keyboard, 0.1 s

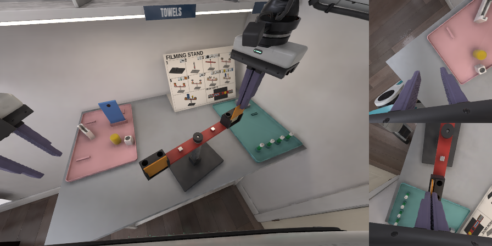R 176 237 294, 5 100 4, -57 -1 82, 2. L -352 297 133, 0 100 0, 14 0 99, 45. Base. Head -3 48. Camera 1354, 0 74 67, 100 0 0

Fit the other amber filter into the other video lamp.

R> d1 s1
